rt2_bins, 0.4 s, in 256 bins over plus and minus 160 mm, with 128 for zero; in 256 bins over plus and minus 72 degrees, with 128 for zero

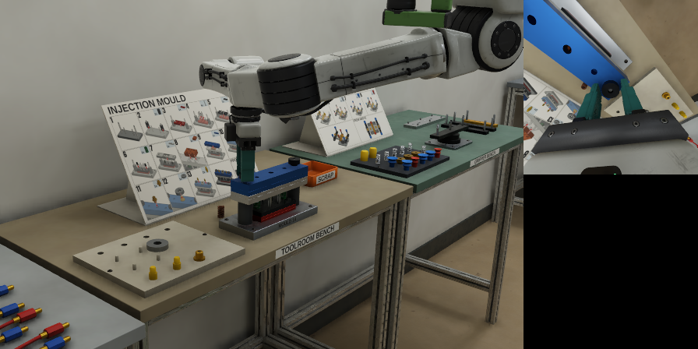R 808 -27 140, 0 0 -100, -59 81 0, 37. Base. Camera 229 1244 570, 37 -88 -30, -92 -40 2

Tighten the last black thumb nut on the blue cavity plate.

0 128 128 128 128 128 218 155 128 128 128
